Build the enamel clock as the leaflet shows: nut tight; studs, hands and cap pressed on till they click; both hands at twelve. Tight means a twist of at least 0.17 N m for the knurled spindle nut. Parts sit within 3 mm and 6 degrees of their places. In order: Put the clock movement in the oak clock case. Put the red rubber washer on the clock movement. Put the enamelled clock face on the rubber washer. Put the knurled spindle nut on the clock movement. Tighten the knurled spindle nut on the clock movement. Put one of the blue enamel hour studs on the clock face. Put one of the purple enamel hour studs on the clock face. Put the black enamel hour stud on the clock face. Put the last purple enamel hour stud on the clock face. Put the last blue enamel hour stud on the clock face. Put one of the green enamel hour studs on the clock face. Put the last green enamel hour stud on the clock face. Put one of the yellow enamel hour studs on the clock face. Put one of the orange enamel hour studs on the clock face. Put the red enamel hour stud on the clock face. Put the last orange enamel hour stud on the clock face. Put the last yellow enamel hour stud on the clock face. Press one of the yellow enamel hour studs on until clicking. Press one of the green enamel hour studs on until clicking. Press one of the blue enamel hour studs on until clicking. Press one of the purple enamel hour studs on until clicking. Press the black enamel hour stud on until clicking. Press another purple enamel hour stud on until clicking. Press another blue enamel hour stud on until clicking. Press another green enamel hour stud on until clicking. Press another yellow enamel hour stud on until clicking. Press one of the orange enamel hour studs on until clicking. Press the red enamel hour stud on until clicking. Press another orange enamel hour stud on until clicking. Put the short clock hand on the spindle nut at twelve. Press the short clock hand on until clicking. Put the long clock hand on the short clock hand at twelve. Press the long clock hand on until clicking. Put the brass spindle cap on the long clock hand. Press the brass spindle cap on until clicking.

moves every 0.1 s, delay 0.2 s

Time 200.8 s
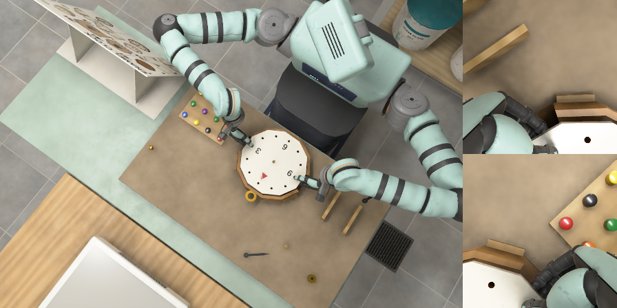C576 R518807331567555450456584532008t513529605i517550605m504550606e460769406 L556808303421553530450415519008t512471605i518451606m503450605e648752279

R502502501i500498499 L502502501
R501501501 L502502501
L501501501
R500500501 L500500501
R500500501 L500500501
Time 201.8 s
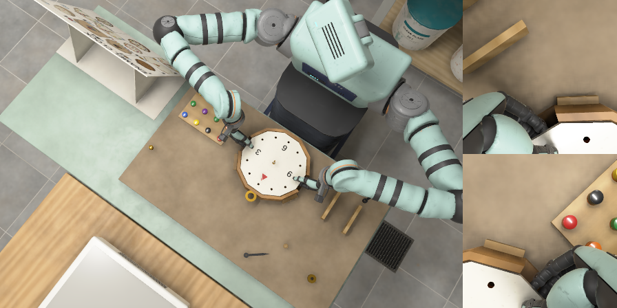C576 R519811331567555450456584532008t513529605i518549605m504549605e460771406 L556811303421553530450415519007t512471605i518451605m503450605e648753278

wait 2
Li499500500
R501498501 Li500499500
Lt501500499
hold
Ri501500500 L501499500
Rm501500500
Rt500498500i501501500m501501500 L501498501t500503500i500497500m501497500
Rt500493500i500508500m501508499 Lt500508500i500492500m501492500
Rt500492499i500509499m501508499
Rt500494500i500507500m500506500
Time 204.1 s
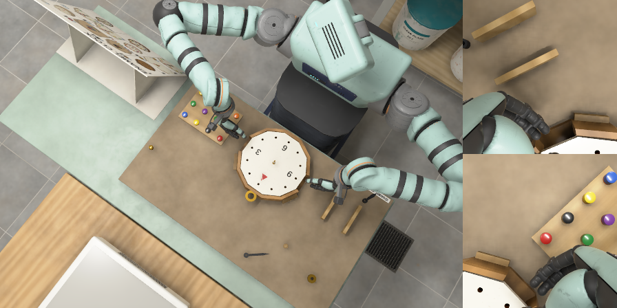C576 R511800337568555451456584532024t512521605i518557605m504558606e460765416 L566801300418554519447416512025t513479604i518443605m503439606e659751283

R478485520505483521500 L502498457496502483500m500501500e476493493
R479489520505481524500 L495504451495502480500e463492489
R480490521505481524500 L493506451494501479500
R481491522505481524500 L493507451493502479500
R482491523505481525500 L494508451493502479500
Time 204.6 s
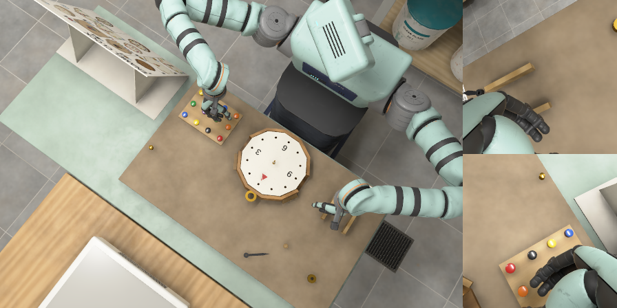C576 R498792348555579472423561519024t512521605i518557605m503558606e463756423 L568798279436575516427434518024t513479604i518443605m504442605e653746282

R482492523505481525500 L495510451493501479500
R483492521505481524500 L495511451492502479500
R484492520505481523500 L495512452492502479500
R486492518505483521500 L494511453493502480500
R488494516504487517500 L494510455493502480500
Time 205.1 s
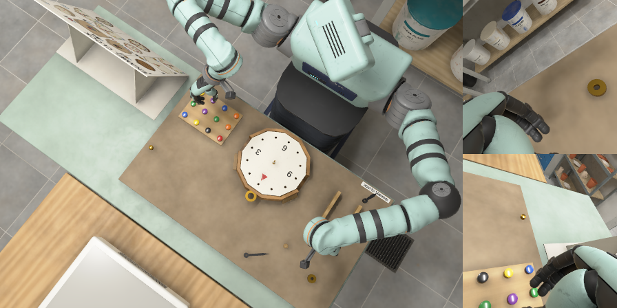C576 R487788361521598494402520491024t512521605i518557605m503558606e466750431 L566805251471595509408470526024t513479604i518443605m504442605e628743280

R493496509502493510500 L495508464493501484500
L496506475495501489500
R501498501500499501500 L498503486497501494500
hold
hold
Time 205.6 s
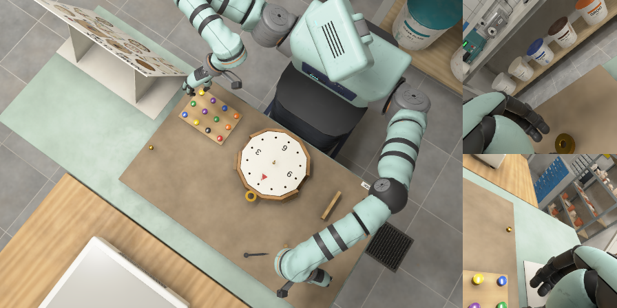C576 R481787366500600500403500475024t512521605i518557605m503558606e468749438 L564810231500600502404499529024t513479604i518443605m504442605e599751284

L502499501499501500500
hold
hold
hold
hold
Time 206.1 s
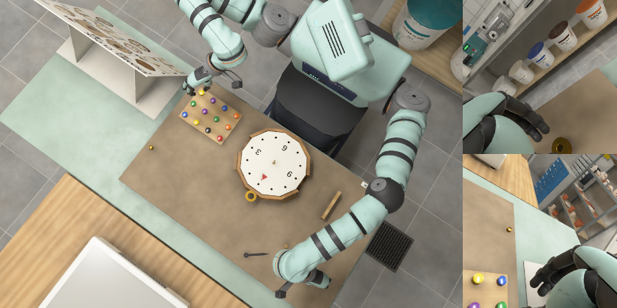C576 R481786366500600500403500475024t512521605i518557605m503558606e469749438 L564810231500600501405500530024t513479604i518443605m504442605e599751284

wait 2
L502499501t500500501i500499501
Lt499506502i499492502m500506497
Lt500517502i498481502m501516483
Lt500526500i496474499m501519470
L502498501t500525497i496477496m501514464
Li498486497m501505475
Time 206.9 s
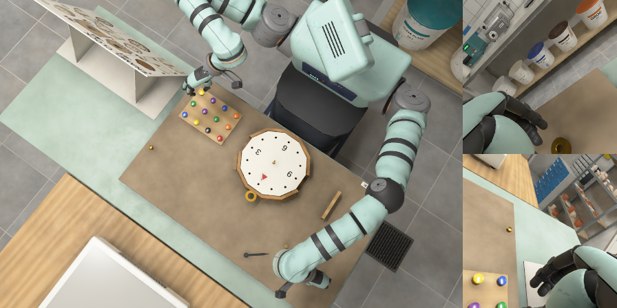C576 R481786366500600500403500475024t512521605i518557605m503558606e468749438 L564810231500600501405500530035t512489606i516429608m505454595e599751283

Li498494498m501502490
Li499497499m500500495
hold
hold
Lt500492500i500505501
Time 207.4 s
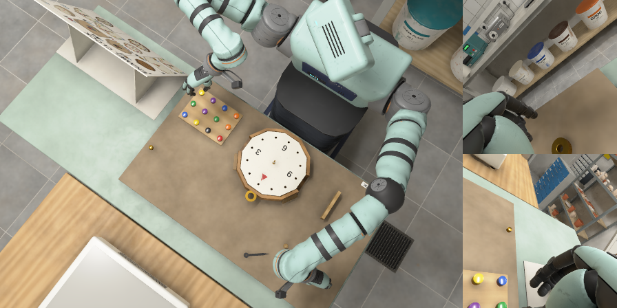C576 R481786366500600500403500475024t512521605i518557605m503558606e468749438 L564810231500600501405500530060t512509603i513411604m505464564e599751283

Lt500488496i500510499
Lt500484490i500511495
Lt500487488i500512488
Lt501489491i500511488
Lt500496495i500510492
Lt500497498i500503497
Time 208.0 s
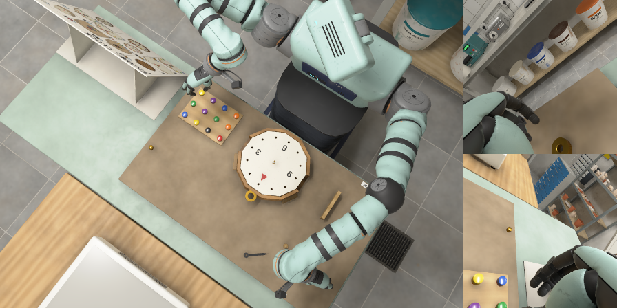C576 R481786366500600500403500475024t512521605i518557605m503558606e469749438 L564810231500600501405500530036t513493595i513425599m505463562e599751283

Lt500497499i500503499
hold
Lt500499500
Lt500499500i500502500
Lt501496499i501505499m500500498
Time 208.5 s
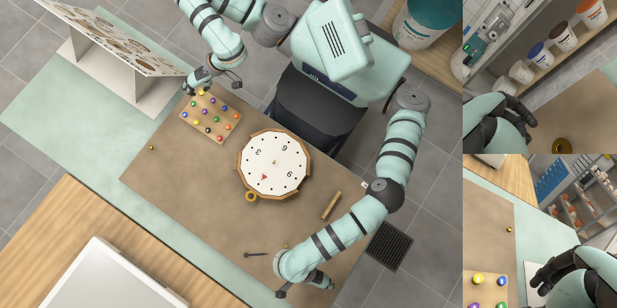C576 R481786366500600500403500475024t512521605i518557605m503558606e468749438 L564810231500600501405500530024t513486590i513435591m505463562e599751283

L502502501t500501500i500501500m501500500
L503509501t500501500
L504514501m500500501
L504517501
L503515501499499500500
L503512501
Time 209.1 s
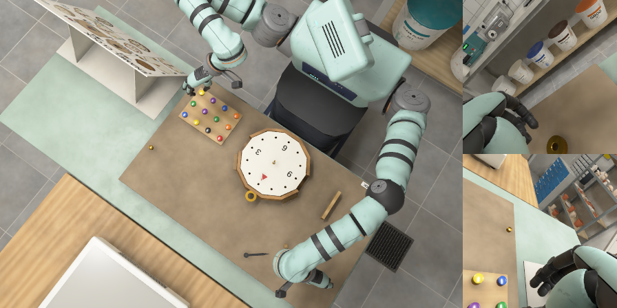C576 R481786366500600500403500475024t512521605i518557605m503558606e468749438 L565815231500600501405500530023t513486590i513437591m505463562e600754282

L502507501
hold
hold
Lt500498500i500502500
Lt501496500i501505500
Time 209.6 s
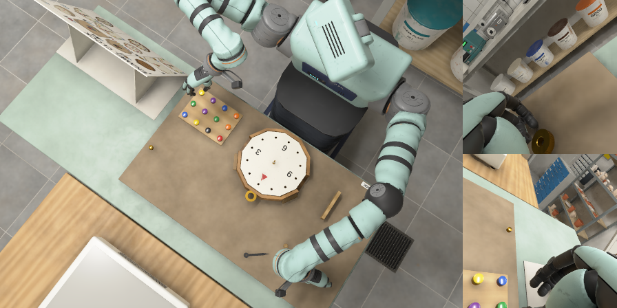C576 R481786366500600500403500475024t512521605i518557605m503558606e468749438 L565820231500600500404500529023t513486590i513436591m505463562e600756282

Lt501496500
Lt501496500i501505500
Li500504500
Lt500497500i500504500
Lt500497500i500504500
Lt500497500i500504500
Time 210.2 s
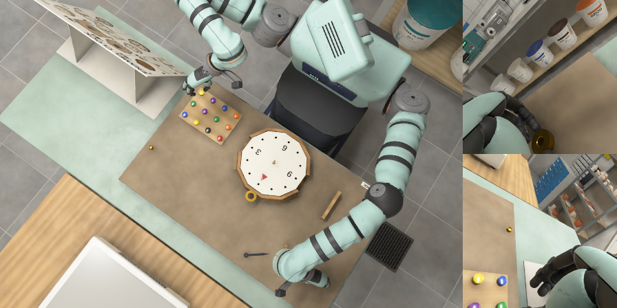C576 R481786366500600500403500475024t512521605i518557605m503558606e468749438 L565820231500600500404500529015t514481590i514443591m505463562e600756282

Lt500500499i500501500
Lt500496498i501505498m500500498
Lt501491497i502508496m500500497
Lt501490497i502509495
Li501509496m500500497
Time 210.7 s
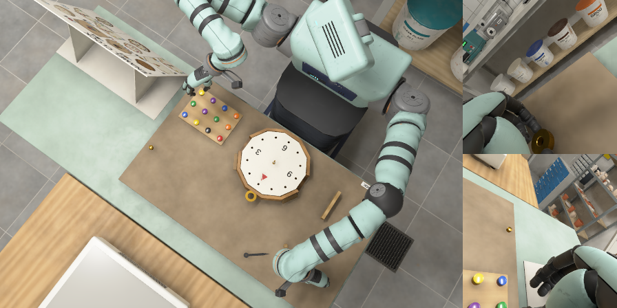C576 R481786366500600500403500475024t512521605i518557605m503558606e469749438 L565820231500600500404500529012t514479590i515446591m505463561e600756282

Lt501494498i501506498
Lt501496499i501505499m500500497
hold
Lm500500497
hold
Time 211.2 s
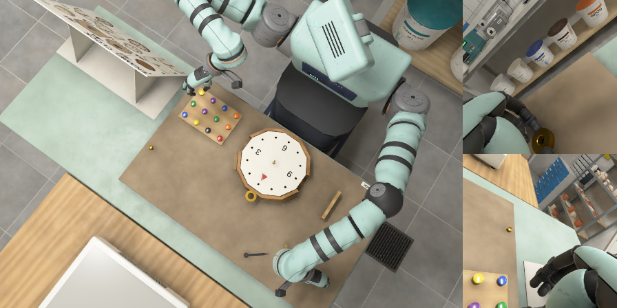C576 R481786366500600500403500475024t512521605i518557605m503558606e468749438 L565820231500600500404500529011t514478591i515445592m505463557e600756282

L501490503500499500500
L500481507500496500500m500499498
L496482522500487500500
L491488539500478500500
L486490548500473500500t500495497i500507497
L484490551501471500500t501494497
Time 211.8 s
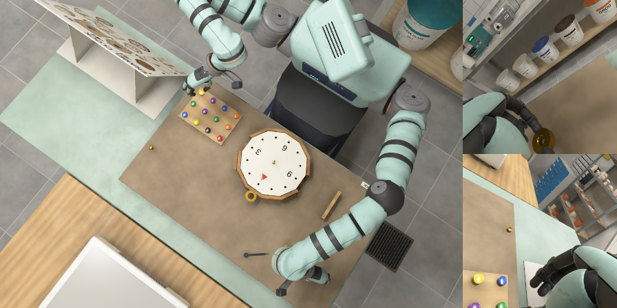C576 R481786366500600500403500475024t512521605i518557605m503558606e468749438 L564815235500600500402500520011t514478591i515446592m505462553e599752283

L486490550501470500500t501492496i501509496
L488491549501471500500
L488491547501471500500t501490496i502511495
L487491546501470500500
L486493546501470501500
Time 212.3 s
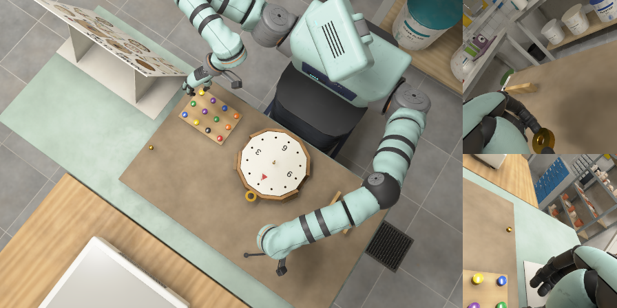C576 R481787366500600500403500475024t512521605i518557605m503558606e468749438 L555810261500600499405500468011t515478591i515446592m505462553e596749286

L487493548502471501500t501490495
L487491550502471500500
L486489550501470500500
L486489550501470501500
L487490549502470501500
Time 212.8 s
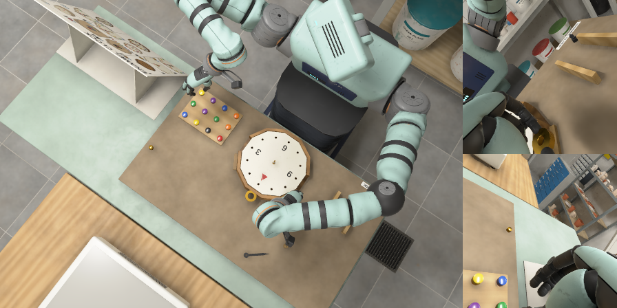C576 R481786366500600500403500475024t512521605i518557605m503558606e468749438 L547806287500600499436499423011t514478591i515446592m505462553e600754282

L488491547502471501500
L489493544502474501500
L492497532502481501500
L496502518502488501500
L499502508
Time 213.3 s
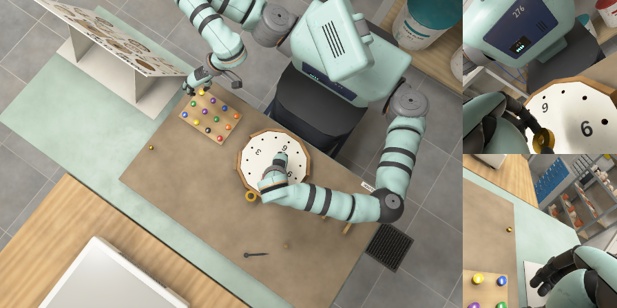C576 R481786366500600500403500475024t512521605i518557605m503558606e468749438 L539801312500600499483499401011t514477591i515446591m505462553e603764278

Lt501492496i502509496
L501499501t501495498i501506498m500500499
Lt501496498i501505498
L501500501
L501505500
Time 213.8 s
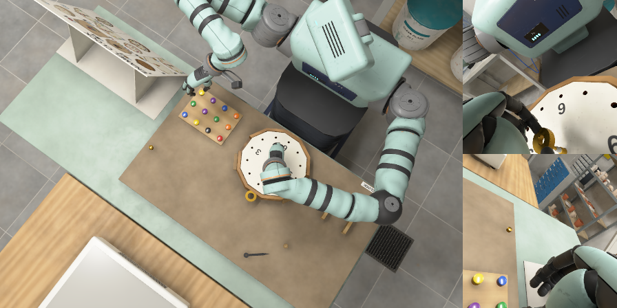C576 R481786366500600500403500475024t512521605i518557605m503558606e468749438 L538802317500600500494500400011t515477591i515446592m505462553e603766278

L500511500
L500514499
L501513499
L502508500
L502503500
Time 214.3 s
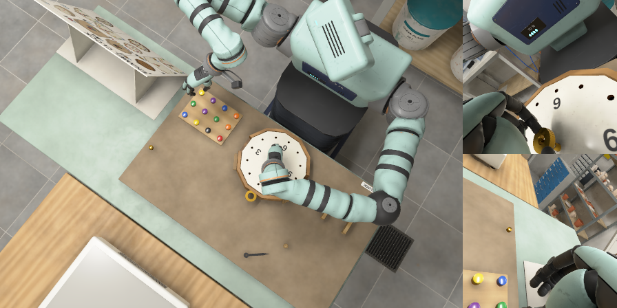C576 R481786366500600500403500475024t512521605i518557605m503558606e468749438 L537807317500600501494501400011t515477591i515446592m505462552e603769278

L503500501
L503499502
L502499502
L500499502t500496498
L500499501t500494497i501507497
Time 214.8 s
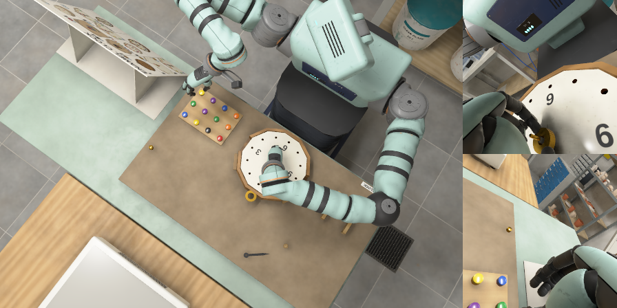C576 R481786366500600500403500475024t512521605i518557605m503558606e468749438 L537810317500600500494500400011t515478591i515446592m505462552e604771277

L502499500t500495497i501506497
L502500500t500496498i501505498
L502501501
L502501501
L502501501i501506498
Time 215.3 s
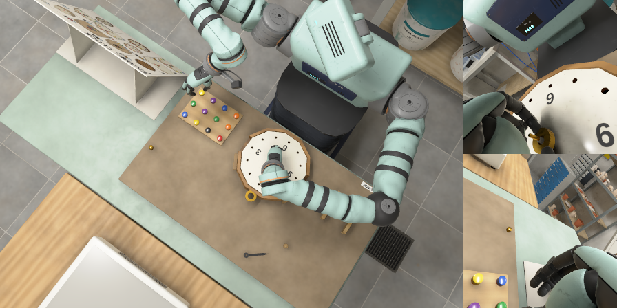C576 R481786366500600500403500475024t512521605i518557605m503558606e468749438 L537810317500600500494500400011t514477591i515446592m505462552e603771277

Lt501495497i501507497
Lt501493497i501508496
Lt501492497i501509496
Lt501491496i501510495
L502500502500502500500t502490496i502511495
L502500501499520500500
L503500501499540500500
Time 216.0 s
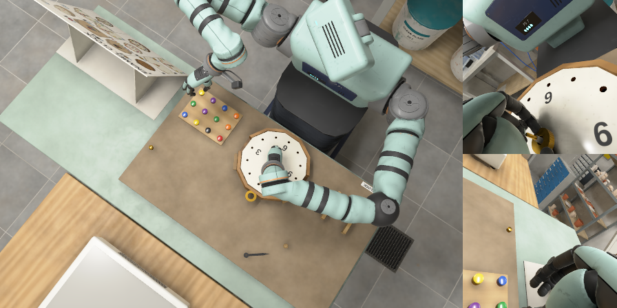C576 R481787366500600500403500475024t512521605i518557605m503558606e468749438 L537811317499600500493500400011t514477591i515446591m505462552e604771277

L502500502500550500500
L502500502500553500500
L502500501499553500500
L502500501499553500500
L502500500499553500500
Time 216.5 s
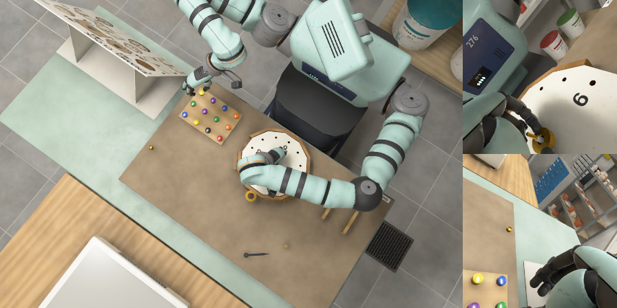C576 R481787366500600500403500475024t512521605i518557605m503558606e468749438 L538811317499600500424500435011t514478591i516446591m505462552e590761286

L502500500499553499500
L502500499499553499500
L502499499500553500500
L502499499500553500500
L502500499499553500500
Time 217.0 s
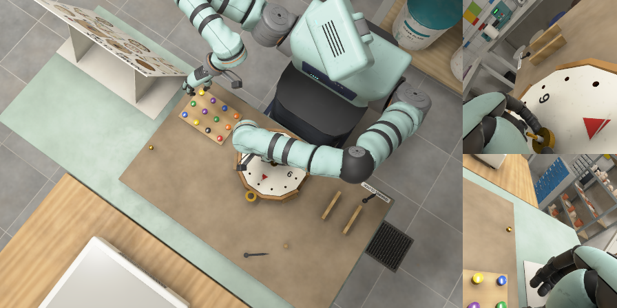C576 R481787366500600500403500475024t512521605i518557605m503558606e468749438 L538811317500600501407500538011t514478591i516446591m505462552e580742302

L502499499499552500500e512486499
L502499499500552500500
L501499499500552500500
L501499500500552500500
L501499500500552500500
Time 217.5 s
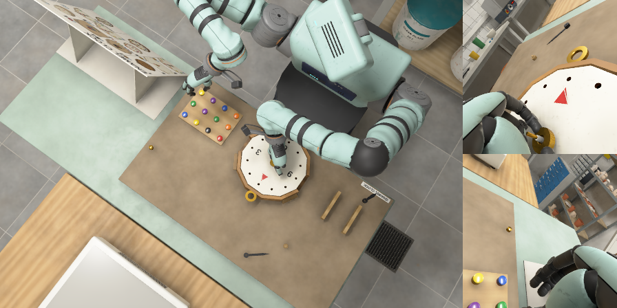C576 R481787366500600500403500475024t512521605i518557605m503558606e468750437 L539811317500600500472500596011t514477591i516446591m505462552e585734303

L501499500500552500500
L501499500501551500500
L501499500501551500500
L501499500501552501500
L501500500501552500500
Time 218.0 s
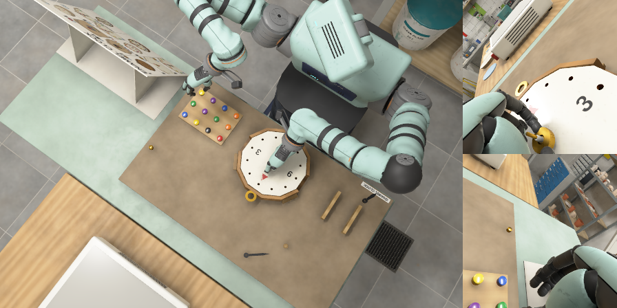C576 R481786366500600500403500475024t512521605i518557605m503558606e468750438 L538811316501600500566500576011t514477591i516446591m505462552e602732293

L502500500501552500500
L502500501501550500500
L501499500501531501500
L501499500501510501500
hold
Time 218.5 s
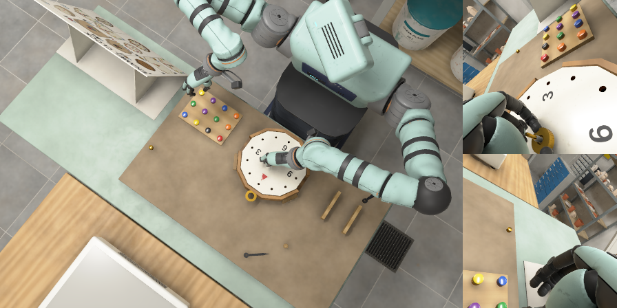C576 R481787366500600500403500475024t512521605i518557605m503558606e468750438 L538811316500600499599499489010t514477591i515446592m505462552e622741281

L501499500501500500500
hold
Lt503492497i501510496
Lt502495498i500507498
Lt501498499i500503499
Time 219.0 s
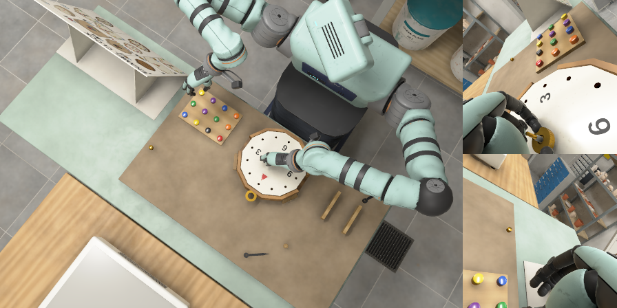C576 R481786366500600500403500475024t512521605i518557605m503558606e468750438 L538811316500600500599500487010t514477591i516446592m505462552e623741281

Lt499500500i501500500
Lt500501500i501499500
Lt499502500i500498500
Lt500503500i500498500
Lt499506501i499494500m500500501
L501499501t499509501i498491500m500501505
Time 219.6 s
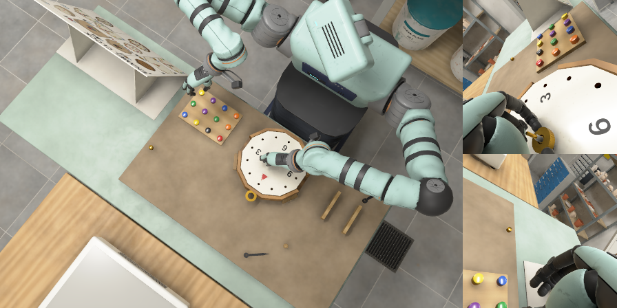C576 R481786366500600500403500475024t512521605i518557605m503558606e468750438 L538811316500600500599500487014t514479591i515443592m505462552e623741281

Lt499506500m500501507
Lt500503499i499496499m500501506
Lt500500499m500500505
hold
L501499500500497500500m500500503
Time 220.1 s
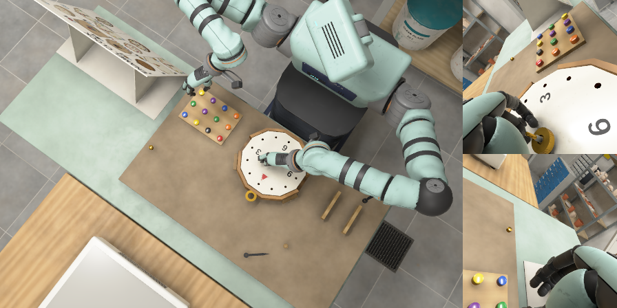C576 R481786366500600500403500475024t512521605i518557605m503558606e468750438 L538811316500600500599500487025t513487591i514435592m505464559e623741281

L503499501500480500500
L503499501499460500500
L502498501499450500500
L501497501499448501500
L501498501499447501500
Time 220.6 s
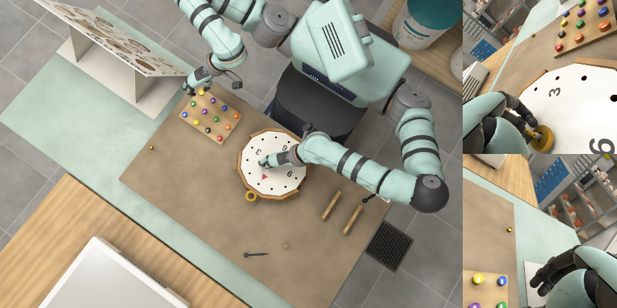C576 R481786366500600500403500475024t512521605i518557605m503558606e468750438 L539811316501600500596499527025t513486591i514435591m505464562e619739283

L501498501499447500500
L501498501499447500500
L501499501499447500500
L501499501499447500500
L502499501500447499500
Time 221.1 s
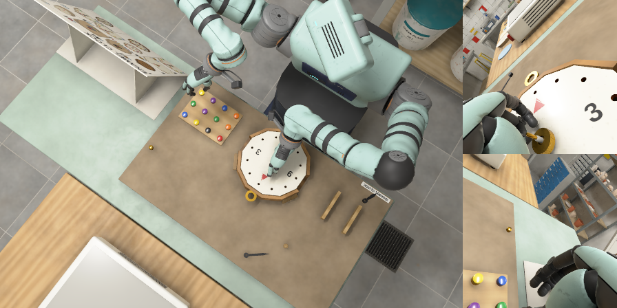C576 R481787366500600500403500475024t512521605i518557605m503558606e468750438 L539811316500600501529499596025t513486591i514435591m505464563e598732295

L502499501500448499500
L501499501499448500500
L502499502499448500500
L502499502500449500500
L502499501500449500500
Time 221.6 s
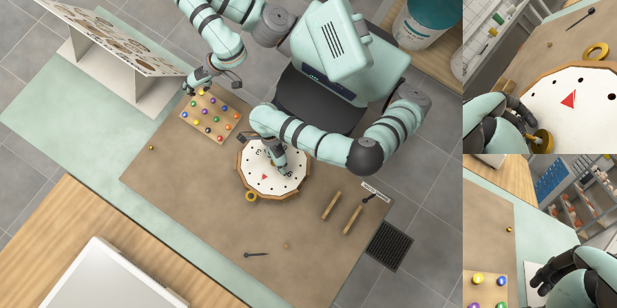C576 R481787366500600500403500475024t512521605i518557605m503558606e468750437 L539811317500600500428500569025t513486591i514435591m505464563e582738304

L501499500500449500500
L501499500500448500500
L501499501500448500500
L501499500500448500500e515535471
L501499500500449501500
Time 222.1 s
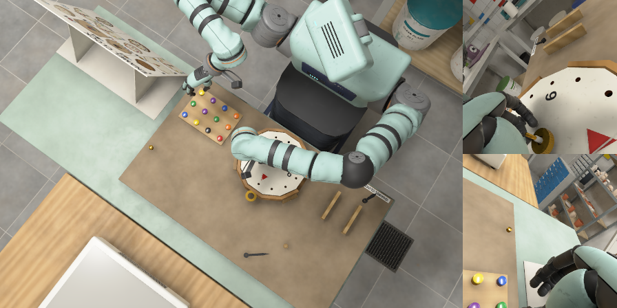C576 R481787366500600500403500475024t512521605i518557605m503558606e468750437 L538811317500600500403500477025t513486591i514435591m505464563e582750296

L501500499500449501500
L501500499501448501500
L501499499501448501500
L501499500500450501500
L501498500501467501500
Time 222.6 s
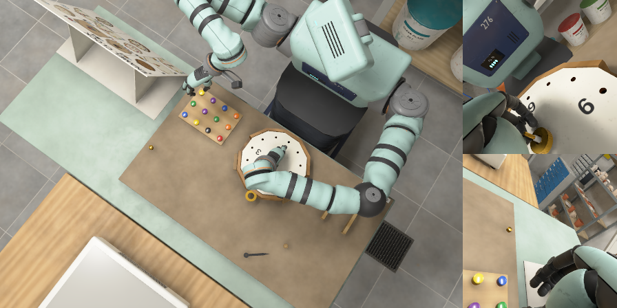C576 R481787366500600500403500475024t512521605i518557605m503558606e468750438 L538811317500600499466500406025t513486591i514435591m505464563e597768280

L501498501501488501500
hold
hold
Lt500498500i500502500
Lt501495500i500505500
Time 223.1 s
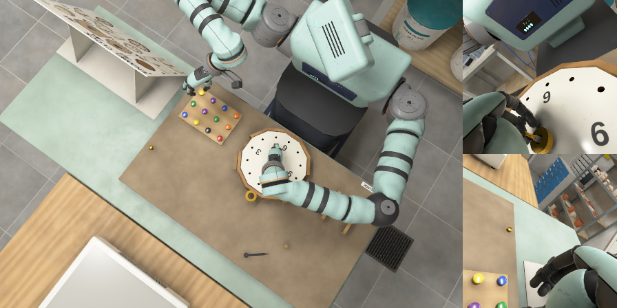C576 R481786366500600500403500475024t512521605i518557605m503558606e468750438 L538811317500600500495500400025t513486591i514435591m505464563e604772277

hold
Li500505500
Li500505501
Lt500499500
Lt500498500i501505500
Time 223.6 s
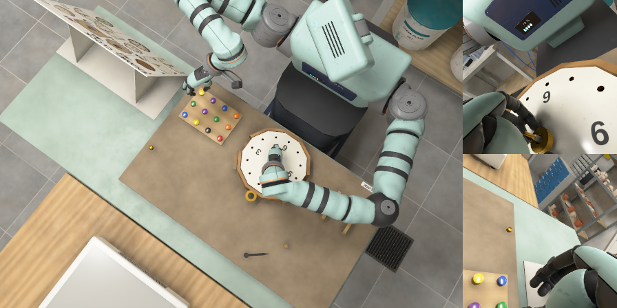C576 R481786366500600500403500475024t512521605i518557605m503558606e468750438 L538811317500600500494500400017t514482591i514440591m505464563e604772277

Lt500497500i501506500
Lt500496500
Lt501496500i500500499
L502499500500502500500t500498499i500504498
L502499500500520500500t501489495i502513493m500500498
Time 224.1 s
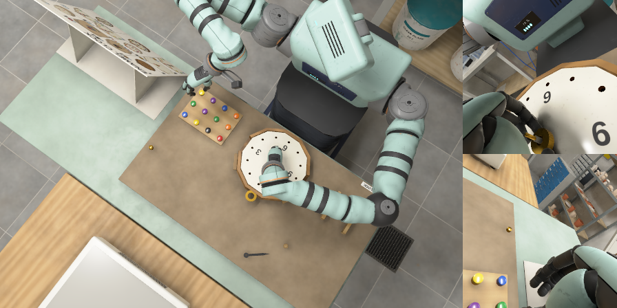C576 R481786366500600500403500475024t512521605i518557605m503558606e468750438 L538811317500600500494500400011t514479591i515446593m505464563e604772277

L502499501500541500500t502481491i505521488m500500497
L502499501500550500500t502479489i505522485
L502498501500552500500t503478489i505522485m500500497
L502498501499552501500t503478488m500500497
L503498500499552501500i505522486
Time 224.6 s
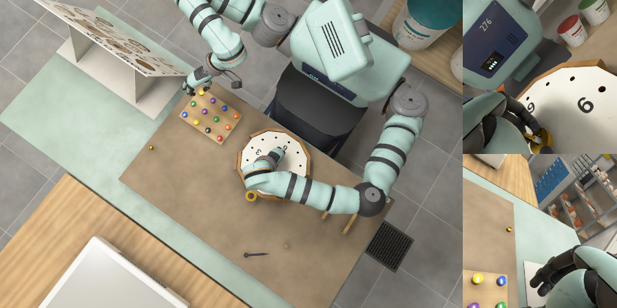C576 R481787366500600500403500475024t512521605i518557605m503558606e468749438 L538812317500600501438500421008t514476590i515448591m505464560e593765283

L503497500499553500500m500500497
L502497501499553500500
L502498501499553500500
L503498500499552500500i505523484m500500498
L503498500500552500500
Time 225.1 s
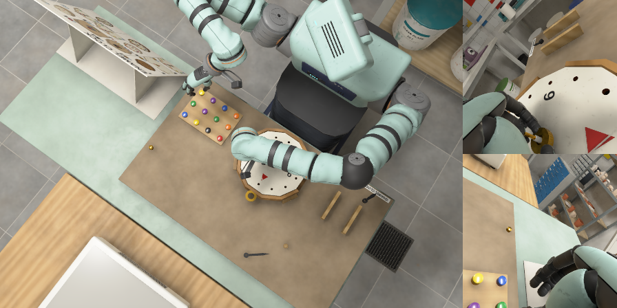C576 R481787366500600500403500475024t512521605i518557605m503558606e468749438 L538811317500600501400500509008t516476590i515447592m505463556e581748298

L502498500500553500500
L502498500500553501500t501478487m500499499
L502498500500552501500
L501498499500552500500e521489489
L501498499500552500500
